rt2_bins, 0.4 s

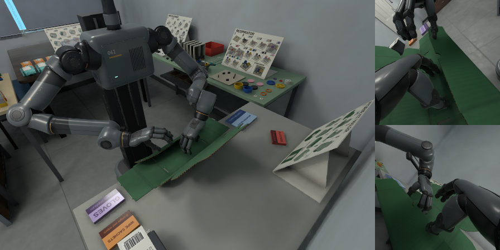R 471 -69 888, 44 58 -68, 42 54 73, 67, tips 16 5 124, 27 89 125, 6 89 125, -16 90 121. L 502 55 819, 2 2 -100, -15 99 2, 68, tips 17 -5 123, 27 -87 124, 6 -91 124, -16 -89 121. Base. Camera 1012 -361 1458, -62 48 -62, 64 77 -4

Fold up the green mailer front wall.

0 114 124 136 134 154 127 41 128 128 128 128 128 128 128 128 128 128 128 128 128 128 128 128 128 128 66 128 128 128 128 126 128 128 129 128 128 128 128 128 128 128
